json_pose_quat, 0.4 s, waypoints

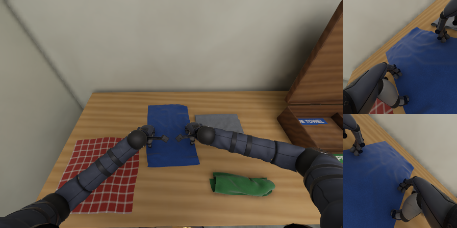R 511 -98 21, 2 3 -100, 99 16 3, 56, tips 15 11 125, 24 82 125, 7 82 125, -10 40 66, -22 39 59. L 495 106 22, 2 -3 -100, -100 1 -2, 56, tips 15 -11 124, 24 -82 125, 6 -82 125, -10 -40 66, -21 -39 59. Base. Head 0 50. Camera 128 0 670, 64 0 -77, 0 -100 0
{"right": {"position": [0.511, -0.098, 0.021], "rotation": [0.000, 0.647, 0.762, 0.017], "gripper": 0.056, "thumb": [0.015, 0.011, 0.125], "index": [0.024, 0.082, 0.125], "middle": [0.007, 0.082, 0.125], "ring": [-0.010, 0.040, 0.066], "little": [-0.022, 0.039, 0.059]}, "left": {"position": [0.495, 0.106, 0.022], "rotation": [0.001, 0.703, -0.711, 0.017], "gripper": 0.056, "thumb": [0.015, -0.011, 0.124], "index": [0.024, -0.082, 0.125], "middle": [0.006, -0.082, 0.125], "ring": [-0.010, -0.040, 0.066], "little": [-0.021, -0.039, 0.059]}, "base": [0.000, 0.000, 0.000], "head": [0.000, 0.872]}

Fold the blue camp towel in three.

{"right": {"position": [0.510, -0.098, 0.012], "rotation": [0.007, 0.644, 0.764, 0.018], "thumb": [0.015, 0.012, 0.124], "little": [-0.021, 0.039, 0.059]}, "left": {"position": [0.494, 0.105, 0.012], "rotation": [0.000, 0.703, -0.711, 0.018], "gripper": 0.055}, "head": [0.000, 0.875]}
